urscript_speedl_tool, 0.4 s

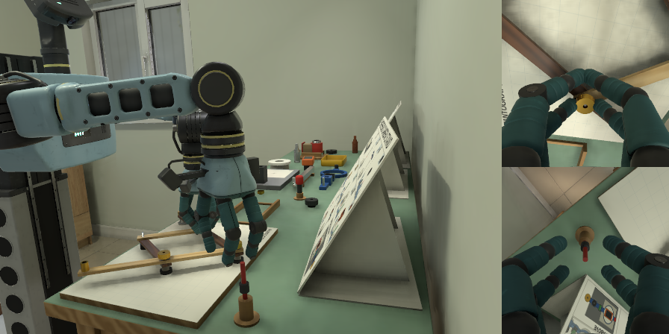R -41 212 485, 0 100 0, -54 0 84, 35, tips 19 -26 131, 19 26 131, -19 26 131, -19 -27 131. L -124 283 767, 0 100 0, -98 0 21, 0, tips 19 4 130, 19 -6 131, -19 -16 130, -19 16 130. Base. Camera 326, -1 20 98, 100 5 0

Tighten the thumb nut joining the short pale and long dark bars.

speedl(in_tool([0.000, 0.000, 0.000, 0.00, 0.00, 0.00]), a=5) # right
rq_move(175) # right
set_thumb([0.000, 0.000, 0.000]) # right
set_index([0.000, 0.000, 0.000]) # right
set_middle([0.000, 0.000, 0.000]) # right
set_ring([0.000, 0.000, 0.000]) # right
speedl(in_tool([-0.002, 0.006, 0.000, 0.00, 0.01, 0.30]), a=5) # left
rq_move(254) # left
set_thumb([0.000, 0.000, 0.000]) # left
set_index([0.000, 0.000, 0.000]) # left
set_middle([0.000, 0.000, 0.000]) # left
set_ring([0.000, 0.000, 0.000]) # left
set_base([0.000, 0.000, 0.000])
